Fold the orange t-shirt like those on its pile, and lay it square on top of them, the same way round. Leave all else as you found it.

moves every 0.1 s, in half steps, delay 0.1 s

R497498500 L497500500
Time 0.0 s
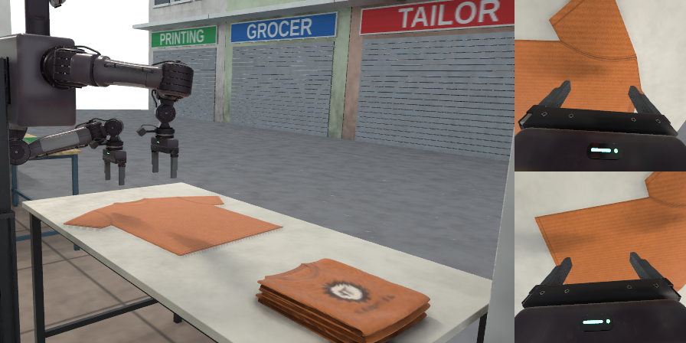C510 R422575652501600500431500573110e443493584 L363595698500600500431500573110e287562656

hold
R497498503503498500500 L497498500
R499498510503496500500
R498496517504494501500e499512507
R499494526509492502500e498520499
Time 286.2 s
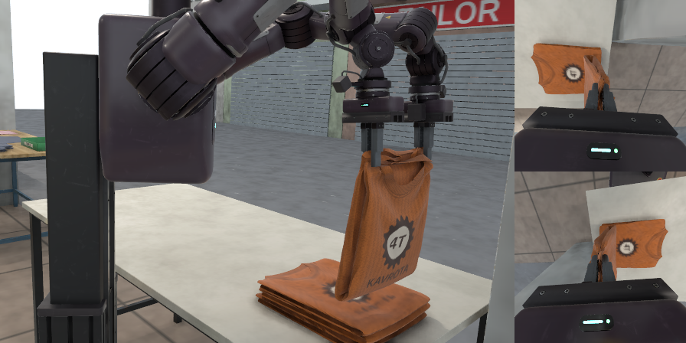C510 R560531475507599493432510573007e527442412 L597532510507599492568490427007e522457543

hold
R498500499
hold
hold
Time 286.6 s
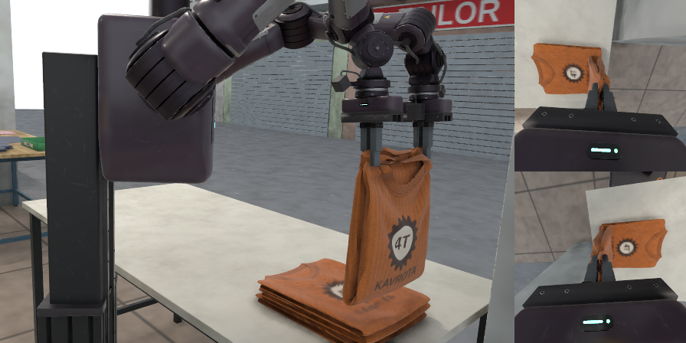C510 R560531475507599493432510573007e527442412 L597532510507599492568490427007e522457543

hold
hold
hold
hold
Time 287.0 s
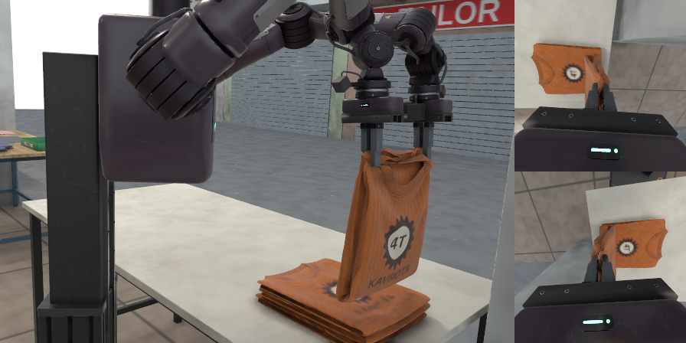C510 R560531475507599493432510573007e527442413 L597532510507599492568490427007e522457543

hold
hold
hold
hold
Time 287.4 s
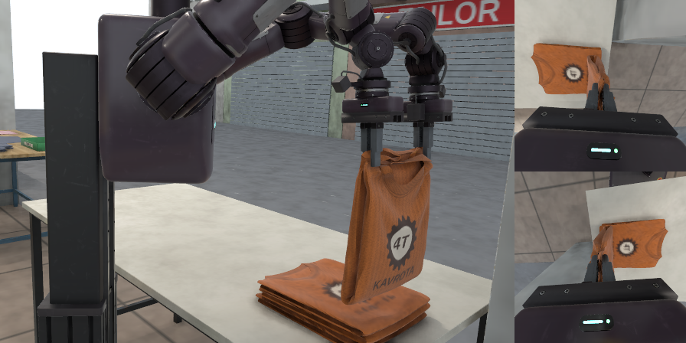C510 R560531475507599493432510573007e527442413 L597532510507599492568490427007e522457543

hold
hold
hold
hold
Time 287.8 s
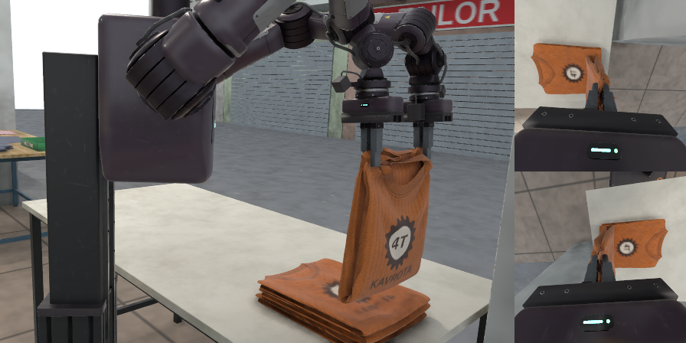C510 R560531475507599493432510573007e527442413 L597532510507599492568490427007e522457543

R504498493498500499500 L504498495498500499500
R512496489495500496500 L511496491495500496500
R517496486494500495500 L515498486495500496500
R519498485494500495500 L517500483495500493500
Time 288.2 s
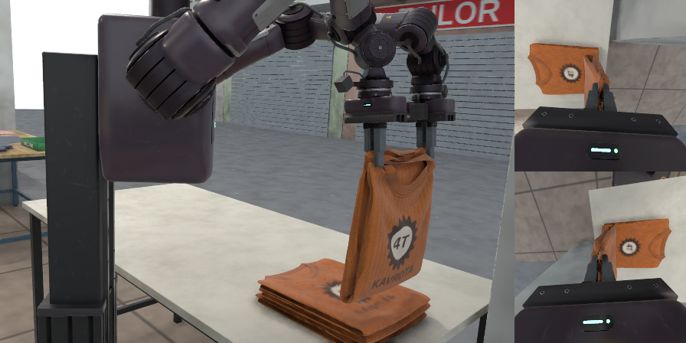C510 R562531474509599491432513572007e527442413 L599532508508599490568487428007e522458543

R520500483495500493500 L519500482494500492500
R519500485495498493500 L519498485492498493500
R519498485492498493500 L519498485492498493500
R517500483491500492500 L517498486494500492500
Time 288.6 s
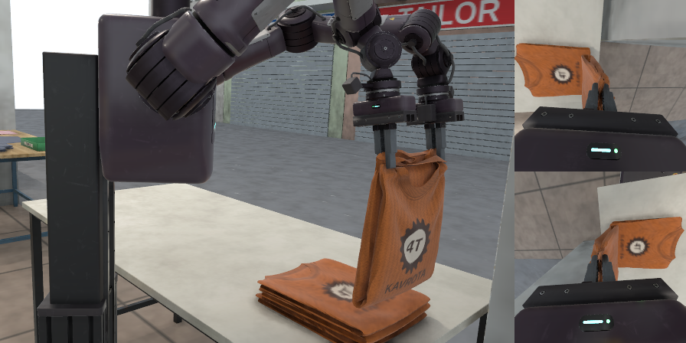C510 R567531470513598487432519571007e527441414 L604532505513598486568481429007e523460542

R516502485492500491500 L515500489494500492500
R512500486494500492500 L512502489492500493500
R506502490494500495500 L506502490492500493500
R504504493495500496500 L502502491495500493500
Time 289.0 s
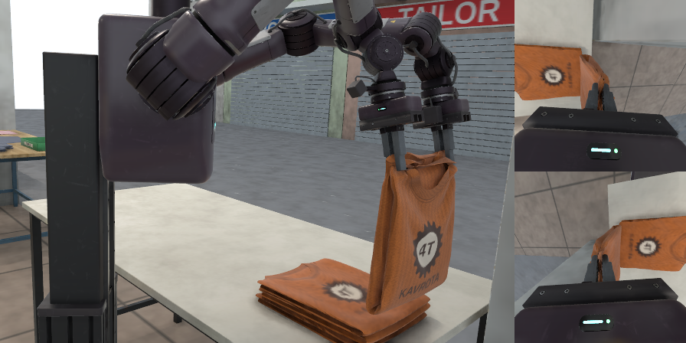C510 R571532467518596481434526570007e526441416 L608533502518597481566474430007e524462543

R502508494497500497500 L501506496
R502510494 L501508496498500499500
R502512494500500497500 L501510493498500499500
R501512496 L501512493
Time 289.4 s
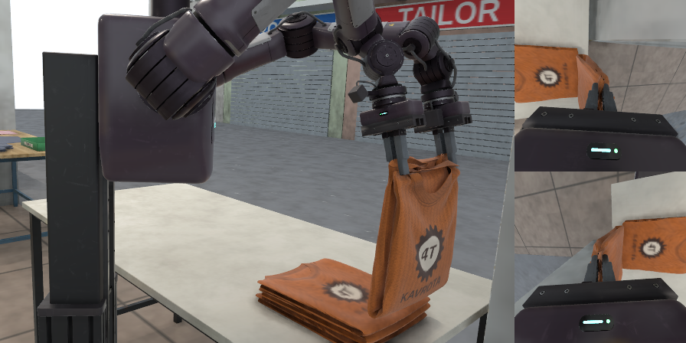C510 R572533466520596480434528570007e527442417 L609534501520596479566471430007e524463545

R498512496498500499500 L498514496
R498510496 L497512497498500499500
R498510499498500499500 L497510500
R497508500 L497508500
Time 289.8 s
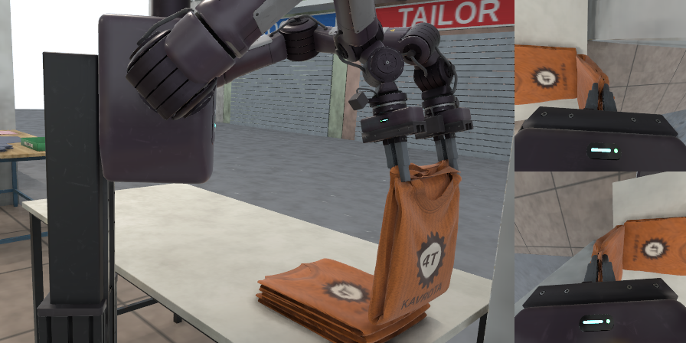C510 R573536466521596479434529569007e528443417 L610537500520596478566471430007e525465545

R497504500
L496500499
hold
hold
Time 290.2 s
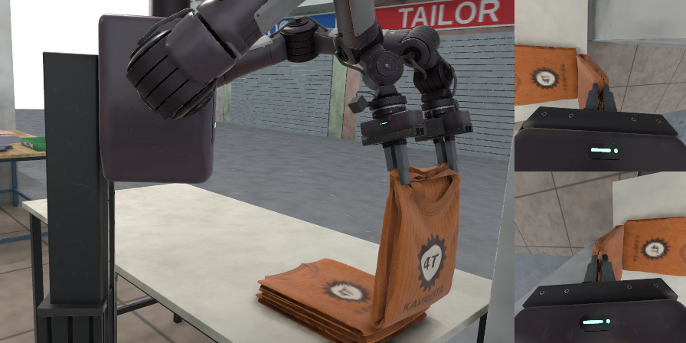C510 R573538466521595479434530569007e528444418 L610539500520595478565470430007e525465545

hold
hold
hold
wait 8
R492506503e499502513 L490506505
